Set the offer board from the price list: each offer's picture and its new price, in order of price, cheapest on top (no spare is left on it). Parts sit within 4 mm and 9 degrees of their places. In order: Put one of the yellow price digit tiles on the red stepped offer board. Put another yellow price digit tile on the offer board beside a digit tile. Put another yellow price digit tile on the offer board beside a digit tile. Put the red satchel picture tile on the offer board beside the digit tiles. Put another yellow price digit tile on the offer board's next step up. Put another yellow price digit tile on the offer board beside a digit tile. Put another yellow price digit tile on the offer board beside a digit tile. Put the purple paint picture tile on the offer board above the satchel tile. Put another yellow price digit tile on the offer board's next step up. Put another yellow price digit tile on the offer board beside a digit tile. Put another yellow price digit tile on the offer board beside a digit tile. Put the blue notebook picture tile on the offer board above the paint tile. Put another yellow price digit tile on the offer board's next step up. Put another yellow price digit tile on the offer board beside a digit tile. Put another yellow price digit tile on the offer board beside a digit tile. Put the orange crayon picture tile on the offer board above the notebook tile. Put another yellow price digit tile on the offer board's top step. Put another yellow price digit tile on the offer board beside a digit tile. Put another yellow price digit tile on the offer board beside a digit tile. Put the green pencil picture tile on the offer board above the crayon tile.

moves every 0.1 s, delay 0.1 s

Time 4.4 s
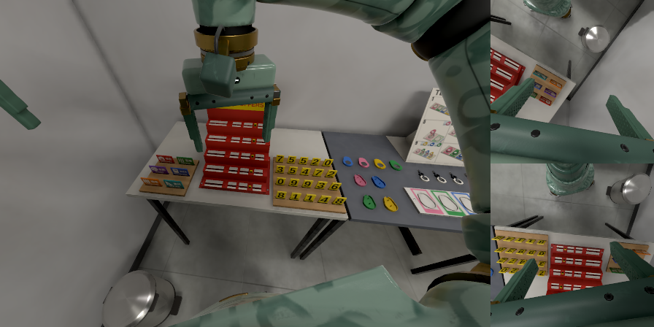C548 R494550306500600500402500479110e565508313 L397541304500600500402500479110e372507239

hold
B501500499
B504501496
R500500500 L500500500 B507502493
B510504489
B514505486
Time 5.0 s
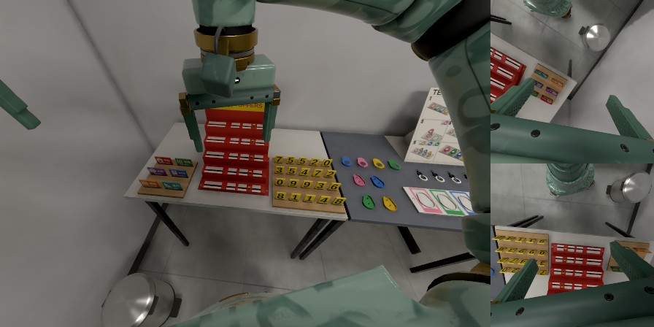C548 R494550306500600500402500479110e565508313 L397541304500600500402500479110e372507238

B517505482
B520506479
B522507477
B524507475
B527508473
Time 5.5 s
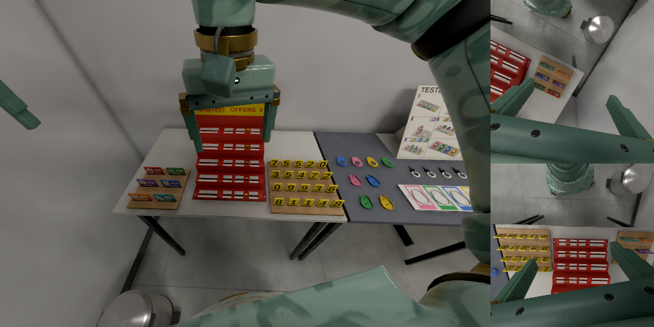C548 R494550306500600500402500479110e565508314 L397541304500600500402500479110e372507239

B528509471
B528509470
B528508471
L501499499 B528508471
B528508471
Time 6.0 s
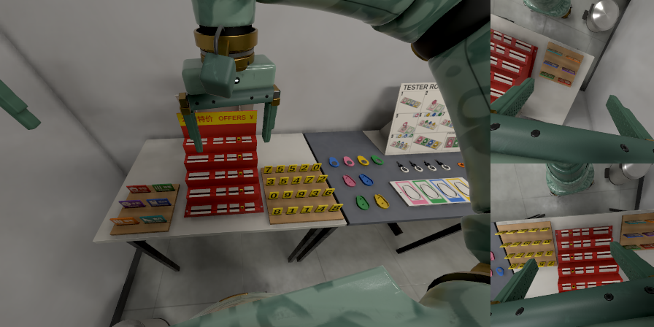C548 R494550306500600500402500479110e565508314 L397541304500600500402500479110e372507239

B527508473
B525508475
B522507477
B520506479
B518505482
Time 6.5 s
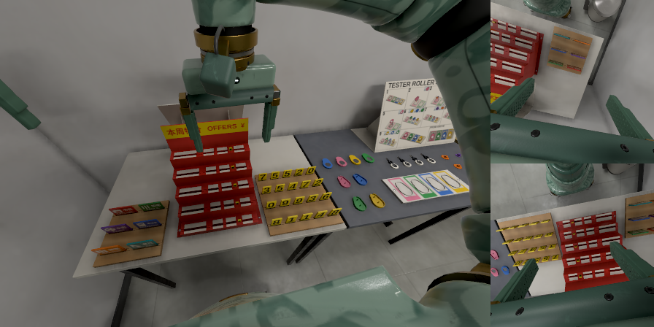C548 R494550306500600500402500479110e565508313 L397541304500600500402500479110e373507239

B514504485
B511504488
B507503492
B504501496
hold
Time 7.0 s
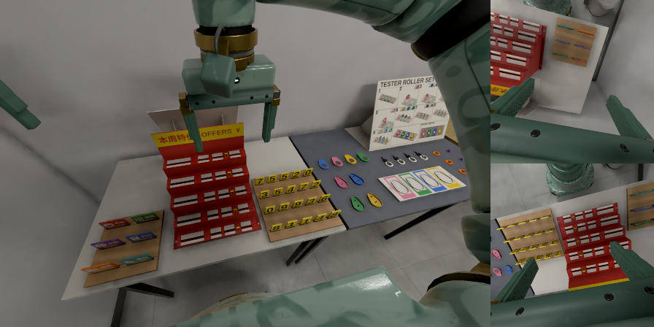C548 R494550306500600500402500479110e565508313 L397541304500600500402500479110e373507239

hold
hold
hold
R503500501500510500500 L503500504501506500500
R507501502500522500500 L507500509502514500500
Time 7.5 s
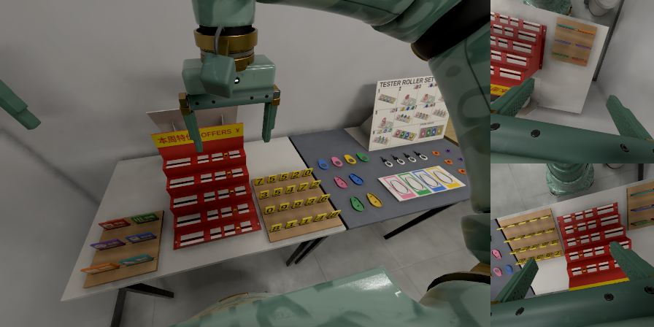C548 R494550307500600500401500484110e566508314 L397541305500600501402500482110e373507240

R510502503500534500500 L509500512502522501500
R512503504500543500500 L511501514502527501500
R517504506500548500500 L514501520503530501500
R521505508500548500500 L518501526505530501500
R526506509500548500500e523513500 L522502530506531502500
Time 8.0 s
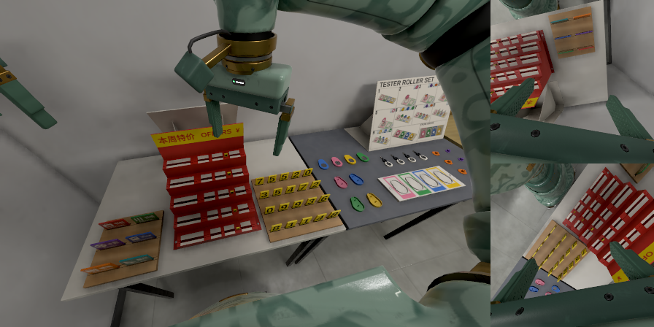C548 R502552310499600500419500558110e573512314 L404542315500600506405498531110e375510249

R529507511500548500460e525515499 L524502532506531503500
R530509511500548500460e527515497 L524502533506530504500
R530510511500548499460e528516496 L524502533506530504500
R529511510500548499460e526516495 L523503533506530504500
R528511510500548500500 L523503533506530505500
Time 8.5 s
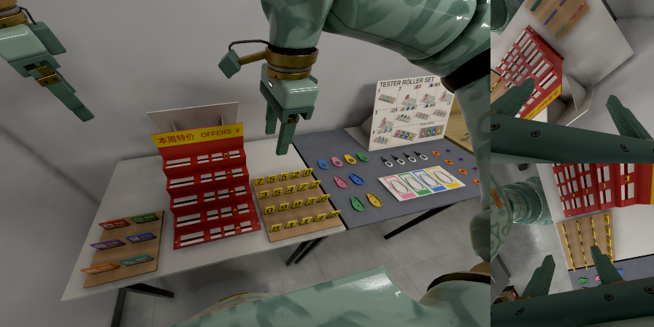C548 R516557315500600500486500599041e585519313 L416543330500599515433489574110e381514262

R529512510500549500500 L523503533507530506500
R529513510500548499500 L524503533507530506500
R528515510500548499500 L524504533506530507500
R526516510501548499500 L523504533506529508500
R525517510501548499500 L523504533507529508500
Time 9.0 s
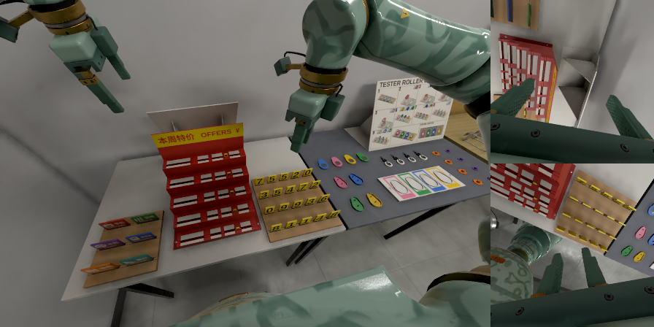C548 R533565321500600500576500565030e601530307 L430546350500597526491475596110e395522279

R524519509500547500500 L523504532507529509500
R523521508500547500500 L523505532507529510500
R521523507500548500500 L523506533507529511500
R518525506500549499500 L523507533506528511500
R515526505501548499500 L522507532506528511500
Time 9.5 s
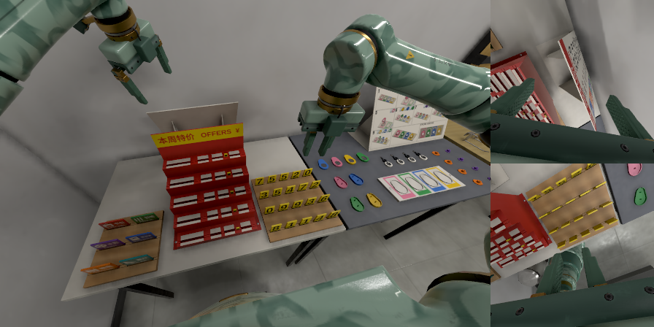C548 R544576326499600499599500490030e609538302 L441549366500594535541468585110e408528288

R511526504501548500500 L521509531507528512500
R508524502501548500500 L519510527507528513500
R504520501500549500500 L515511522506528513500
R502515500500546500500 L510511516505526513500
R500510499500538500500 L506509509503521511500
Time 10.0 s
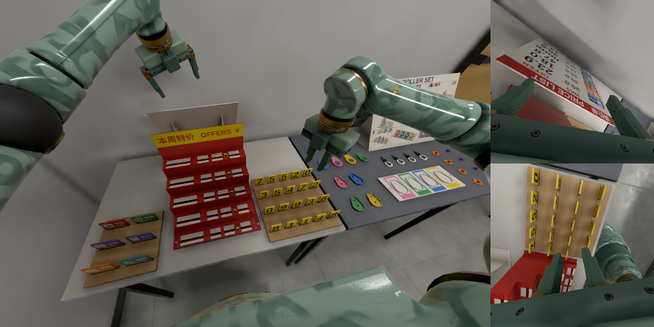C548 R548590327500600500546500411030e613550297 L451555381500590544587478544110e426532294

R500506499500527500500 L502506504502516508500
R500502500500515500500 L500503501502508504500
L500500500501502501500
L500499499
R500500499
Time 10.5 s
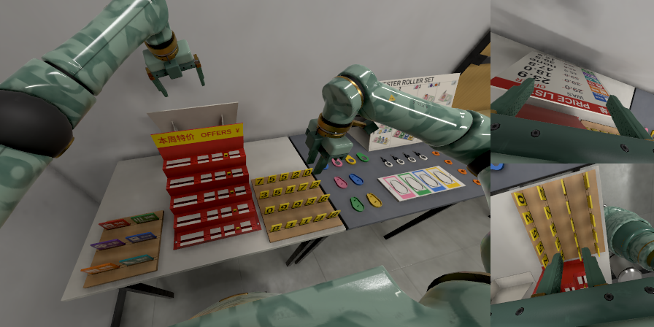C548 R549591328500600500521500402030e613552297 L452557382500589545594484531110e426533294

hold
hold
hold
R500499499
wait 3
R499500501 L495502494499497499460
R499502502 L489505488499494497460
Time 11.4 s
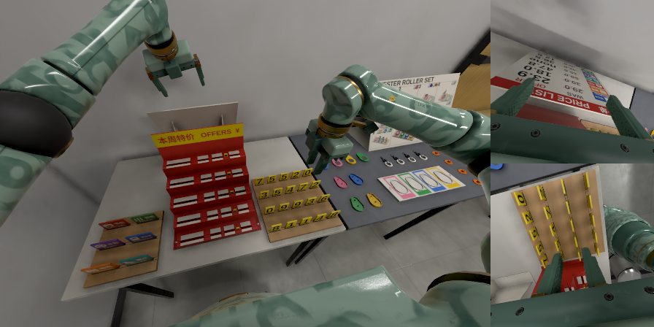C548 R549591327500600500521500402030e613552297 L452557382500589545594484531110e426534294

R499504503 L482508481498490495460
R498505504 L476511474496487494460
R498507505 L471515467495486493500
R498510507 L467518463494486493500
R498512509 L464520460493485493500
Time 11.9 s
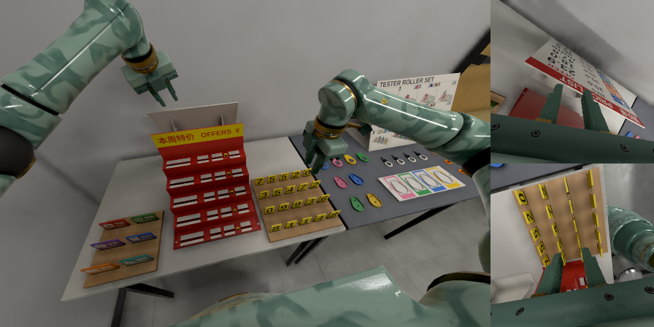C548 R548594330500600499521500402030e612553298 L440563369500591541583477551030e409540289

R498514511 L464520460493485494500
R497517511 L465521461493485495500
R497519512 L465523460493485495500
R498520511e493514502 L465524461493485495500
R498521510 L466526461493485495500
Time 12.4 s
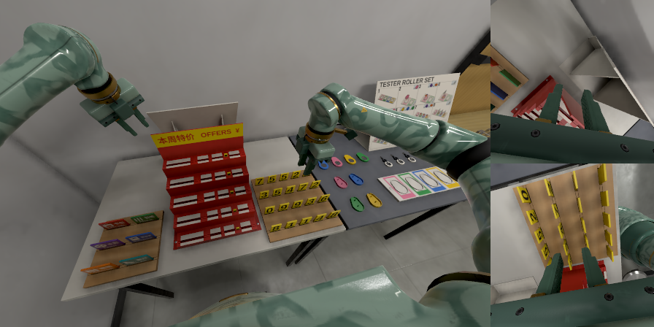C548 R547603336500600499521499402030e609557300 L421575348500595531563476574030e387547275

R498522509 L466527461493484495500
R498523509 L467528462493484496500
R498523507 L468530464493485496500
R499523506 L469532465494485497500
R499523505 L470535466494484497500
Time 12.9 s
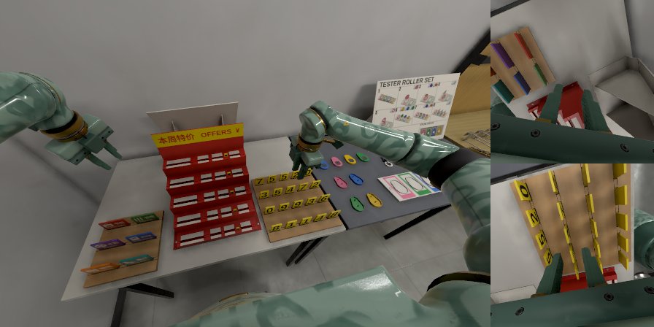C548 R546616341500600499521499402030e606564300 L403590329500598519537482591030e372551256

R499523504 L472537468494484497500
R499521503 L474539470494484498500
R499519502 L476542472494484498500
R500516501 L480546476494485499500
R500514501 L483547481494485499500
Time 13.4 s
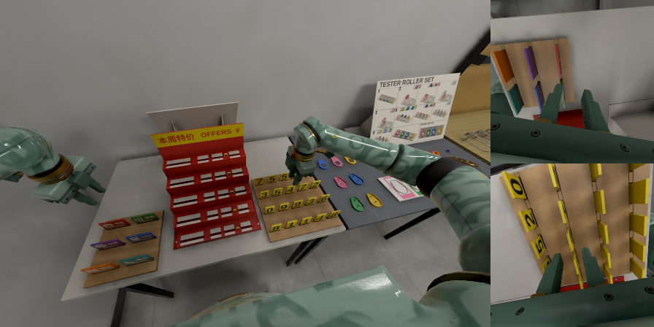C548 R545628343500600499521499402030e603569300 L388612313500600509507491599030e366556240

R500511500 L488545486495484499500
R500508500 L493540491496485500500
R500505500 L497529495497488500500
R500504500 L499518498498491500500
L500508499499495500500
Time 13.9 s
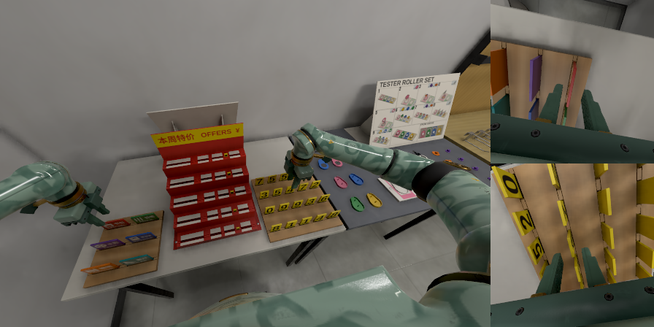C548 R545633343500600500521500402030e602572299 L384633308500600500480500598030e368563238

hold
hold
hold
hold
R503509500
R504517501
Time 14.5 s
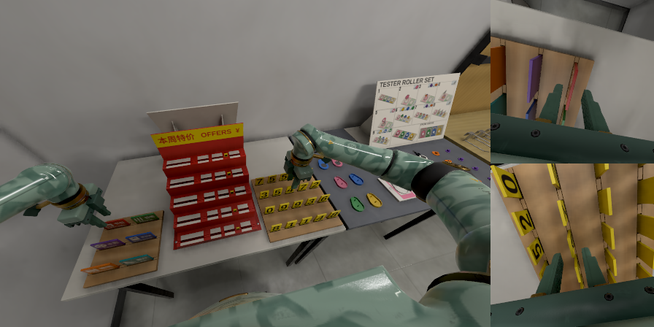C548 R545633343500600500521500402030e602572299 L384634308500600500479500598030e368563238

R503518501
R501514500
R500509500
R500504500
hold
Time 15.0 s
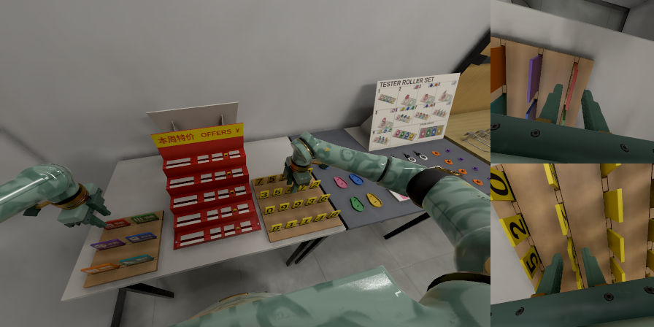C548 R546641344500600500521500402030e601576298 L384634308500600500479500598030e368563238

R500500499
R500500499500500500470
hold
hold
hold
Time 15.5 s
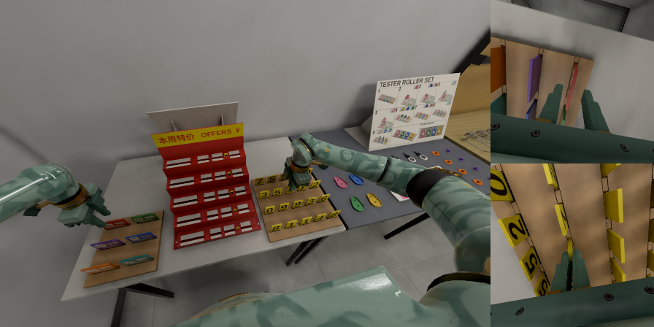C548 R546641344500600500521499402004e601576298 L384634308500600500479500598030e368563238

R500499500
R500494500
R500486500
R499475498
R497465496
R490460489
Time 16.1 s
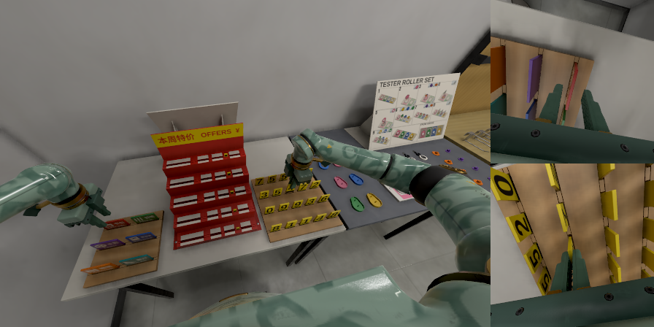C548 R546636343500600500521500402004e602573298 L384634308500600500479500598030e368563238

R481461482
R470469476
R460479472
R454487471e473497519
R451492471e468494522
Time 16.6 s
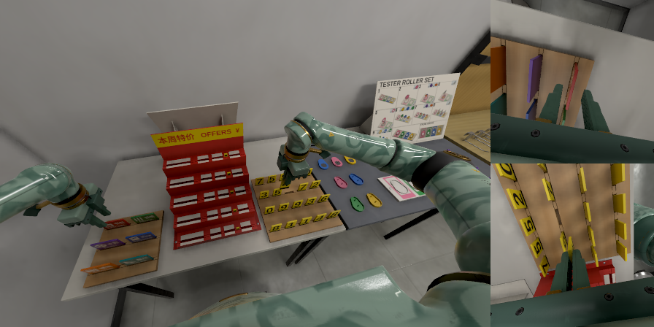C548 R531618332500600500521500402004e596568306 L384634308500600500479500598030e368563238

R451495472e464495521
R451498473e460495519
R451501473e457499515
R451504473e454501512
R451508473e453504508
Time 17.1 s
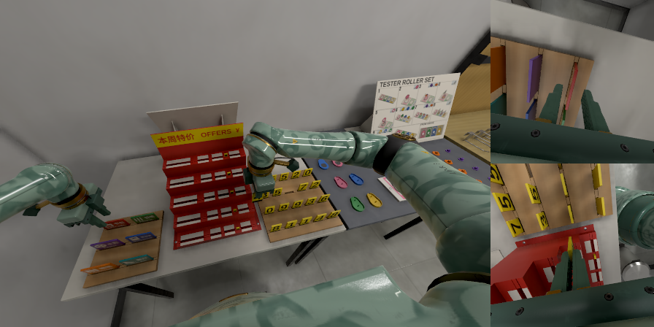C548 R504617318501600500521500402004e574566315 L384634308500600500479500598030e368563238

R452511473
R454515474
R456520474
R463525478
R472527483e473516490
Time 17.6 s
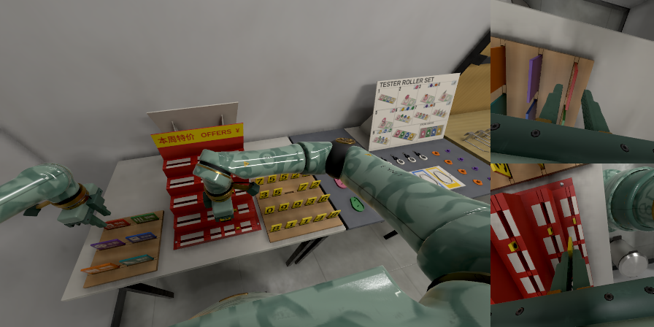C548 R479625304501600500521499402004e549573314 L384634308500600500479500598030e368563238

R484523490e485508494 L501499500
R494516496e495505497
R499508499e500503498
hold
hold
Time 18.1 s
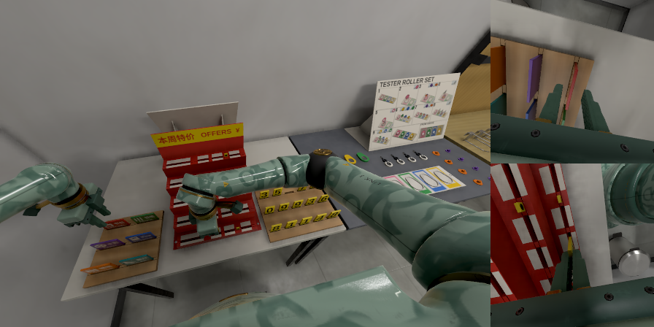C548 R473634300500600500521500402004e545575312 L384634308500600500479500598030e368563238

hold
R500500500
R501501500
R502504501
R502508502501500500500
R502511501
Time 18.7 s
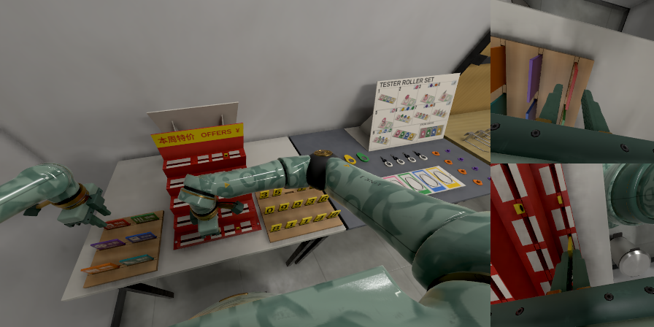C548 R474635301501600500521500402004e545576312 L384634308500600500479500598030e368563238

R501511500
R500509500
R500506500
R500503500
hold
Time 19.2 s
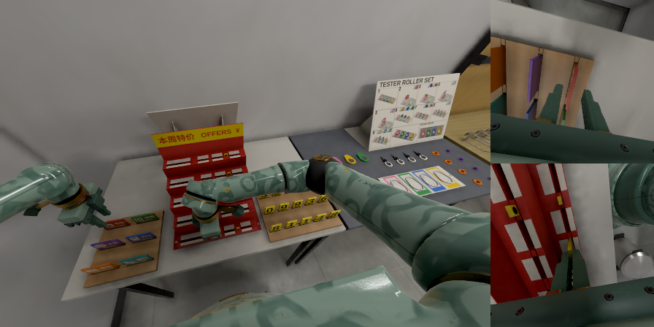C548 R474640301500600501521501402004e545579310 L384634308500600500479500598030e368563239

hold
R500502500500500500515
R500502500500500500509
hold
hold
hold
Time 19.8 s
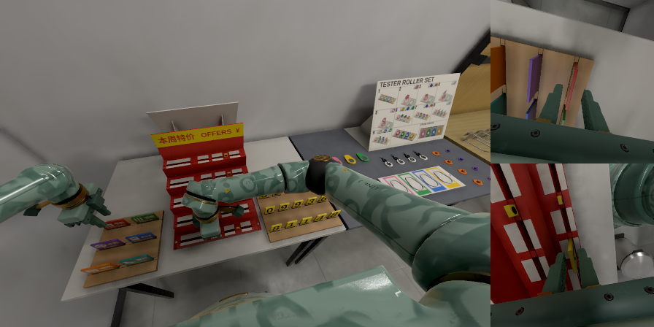C548 R474640301501600501521500402019e545579310 L384634308500600500479500598030e368563238

hold
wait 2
R501496499
R501491499
R501483501
R502475503
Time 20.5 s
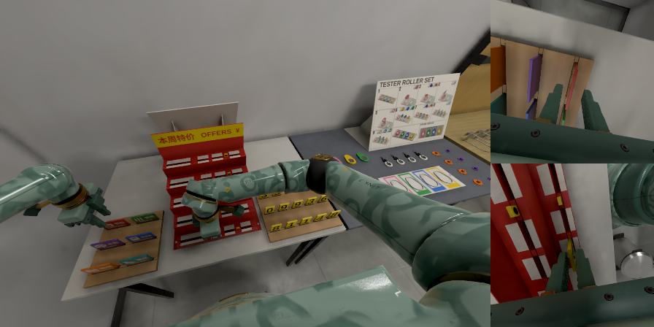C548 R474638301500600501521500402013e546577311 L384634308500600500479500598030e368563238

R510469509
R520468517
R530470525
R536476530
R539481532
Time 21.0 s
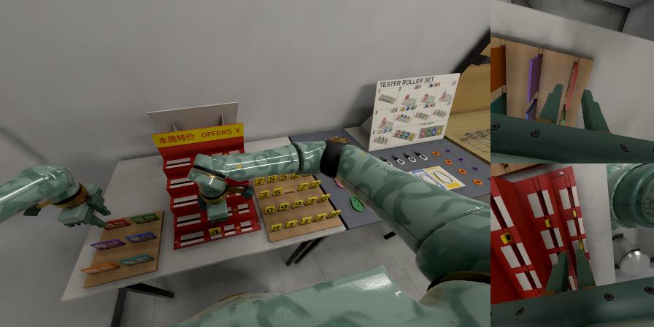C548 R482623308500600501521501402013e554568316 L384634308500600500479500598030e368563238

R540485534
R541490535
R540494536
R538498538499500499517
R535503540
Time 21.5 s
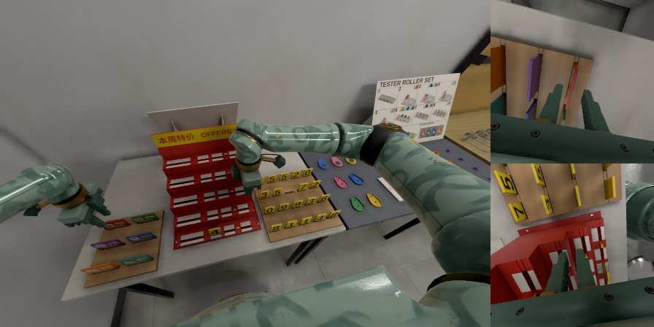C548 R505616329500600500521500402015e578559316 L384634308500600500479500598030e368563238

R528511542
R518520544
R508528540
R500532530
R497529519
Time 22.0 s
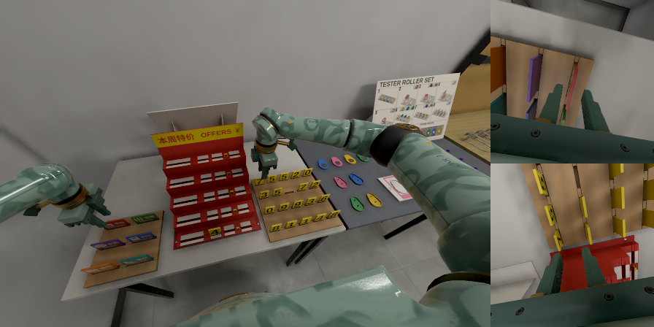C548 R516626350500600499522498402030e577563315 L384634308500600500479500598030e368563238

R497521509
R498513502
hold
hold
hold
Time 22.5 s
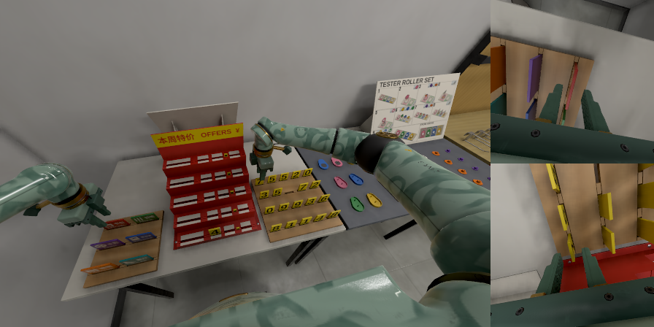C548 R515634354501600499522499402030e575566315 L384634308500600500479500598030e368563238

R499507501
R498514501500500501500
R498516500
R499513500
R501509500
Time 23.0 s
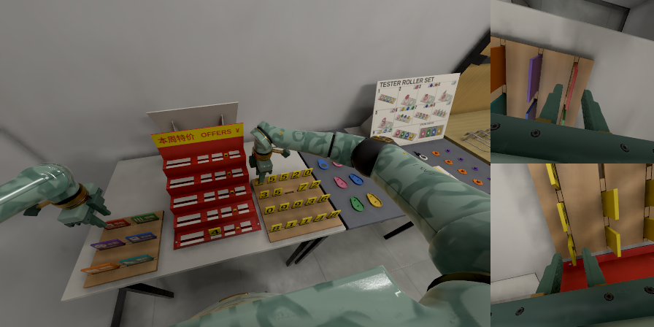C548 R515639354500600499522499402030e573569314 L384634308500600500479500598030e368563238

R501505499
hold
R500500500
R500499500501500500470
hold
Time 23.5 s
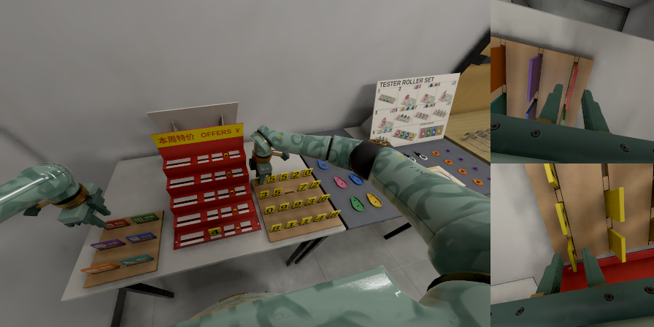C548 R515641354500600499521499402030e573570314 L384634308500600500479500598030e368563238

hold
hold
R500499500
R500494500
R500488499
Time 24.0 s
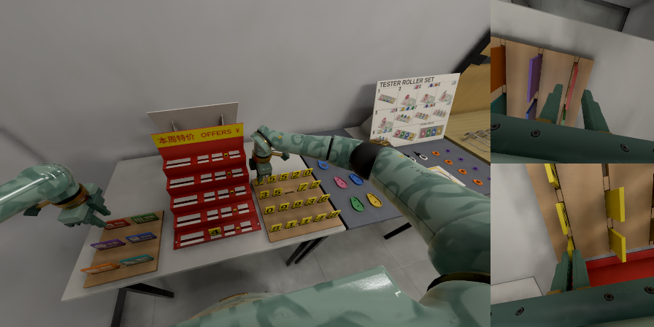C548 R515641354500600500522500402004e573570314 L384634308500600500479500598030e368563238

R502478496
R503469492
R503461484
R503458475
R500460467
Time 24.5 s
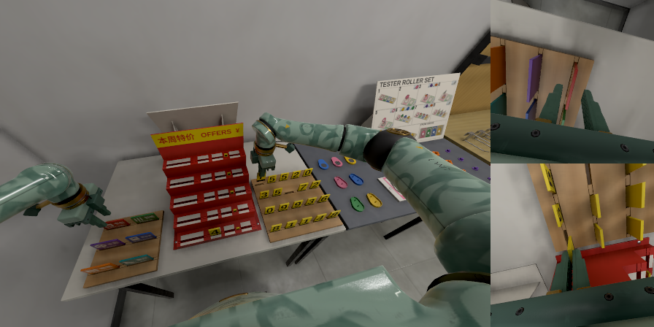C548 R516626350500600501521501402004e578563315 L384634308500600500479500598030e368563238

R494464462
R486472459
R478481457499500499500
R471492456
R467502458
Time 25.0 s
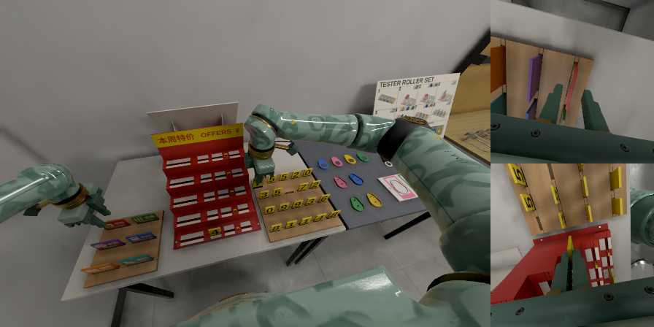C548 R507611327500600501521501402004e579557316 L384634308500600500479500598030e368563238

R466512461
R467519465
R469526468
R472532470
R479534476
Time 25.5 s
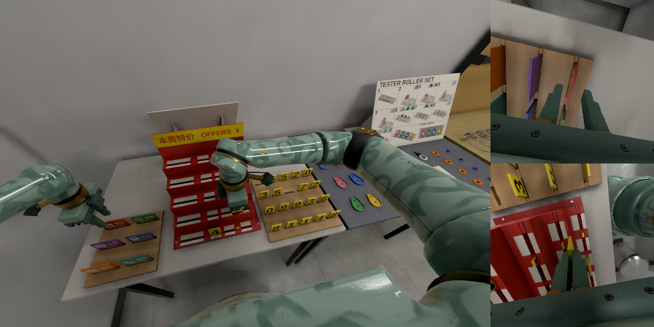C548 R491621310501600500521500402004e564565317 L384634308500600500479500598030e368563238

R486531483
R493524490
R497516495
hold
R500502500
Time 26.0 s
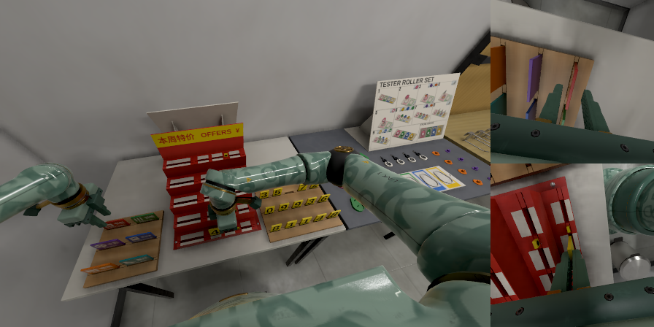C548 R485634303501600500521500402004e557575313 L384634308500600500479500598030e368563238

R501500500
hold
hold
hold
R499503500
R499507500
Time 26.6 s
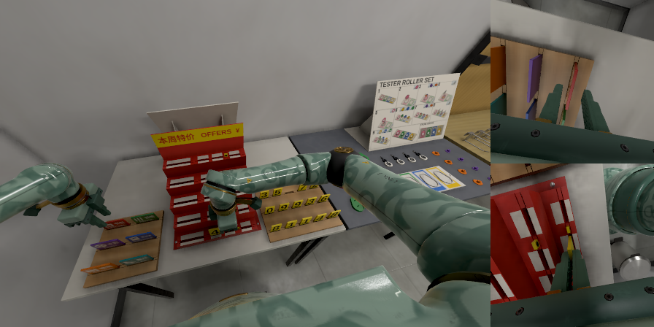C548 R485635304501600500521500402004e557575313 L384634308500600500479500598030e368563238

R499510500
R500510500
R501509499
R500507499
R500504500
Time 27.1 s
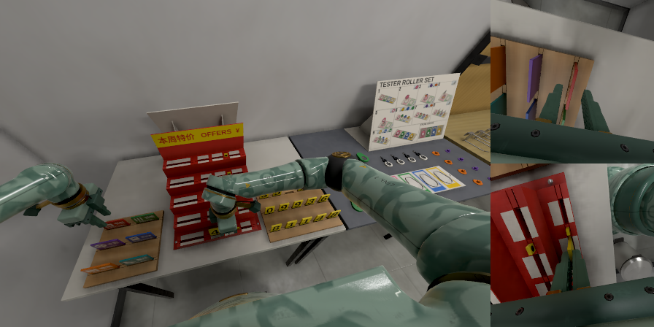C548 R485639304501600500521500402004e557578312 L384634308500600500479500598030e368563238

hold
hold
R500501500500500500514
R500501500500500500509
hold
hold
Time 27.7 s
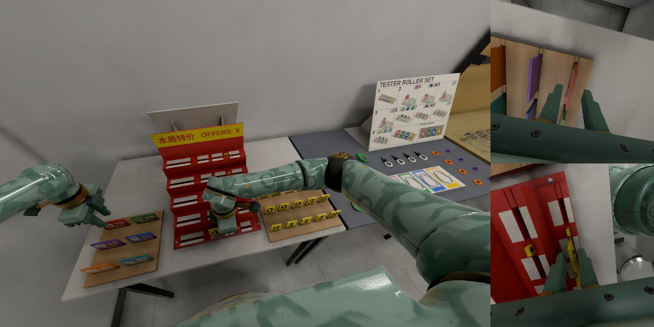C548 R485640304501600500522500402013e557578311 L384634308500600500479500598030e368563238

R501496499
R501491499
R502483500
R504474500
R514469500
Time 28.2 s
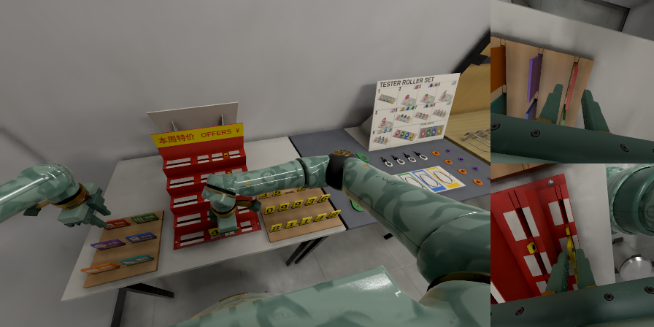C548 R486635304501600500521500402013e558575313 L384634308500600500479500598030e368563238

R528468500
R542473501
R551482501
R554493501499500500517
R554504501
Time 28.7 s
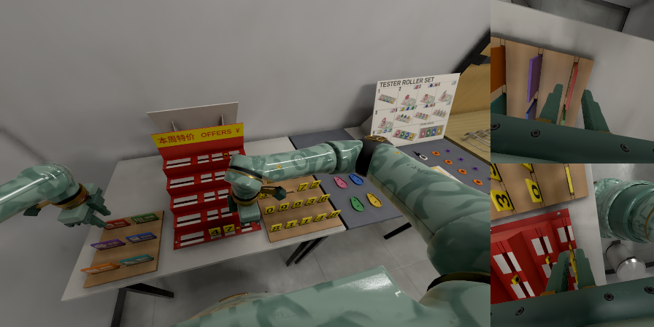C548 R505622304500600501522501402018e580567313 L384634308500600500479500598030e368563238

R549515500
R540524500
R527525500
R513519500
R504511500
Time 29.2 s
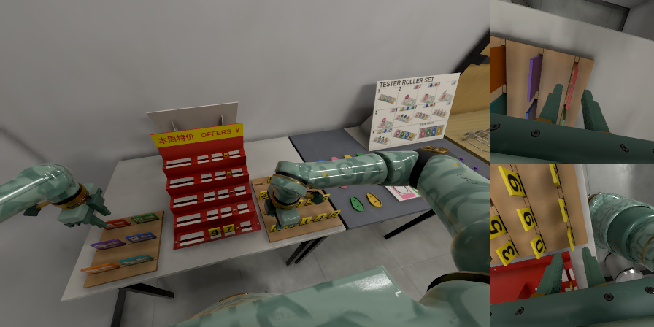C548 R525630304500600500522500402030e597568305 L384634308500600500479500598030e368563238

R501505499
hold
hold
R500499500
hold
hold
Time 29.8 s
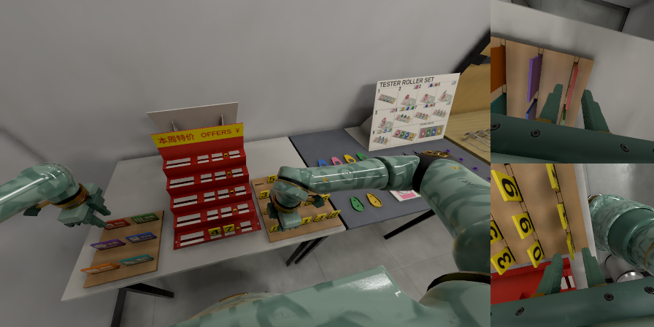C548 R526633304500600500522500402030e598569304 L384634308500600500479500598030e368563238

R500499501
hold
hold
hold
R500509500
R500518501499500500500
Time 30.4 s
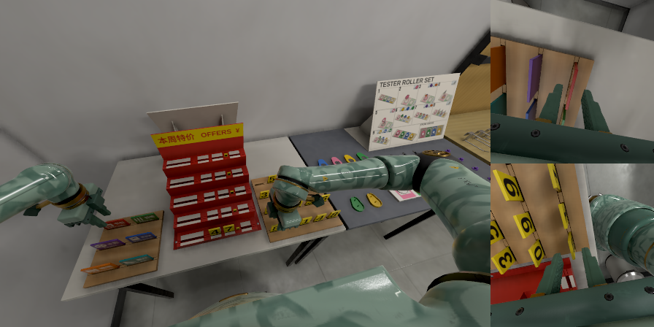C548 R526635305500600500521500402030e598570303 L384634308500600500479500598030e368563238

R500519501
R500514500
R500509500
R500505500
hold
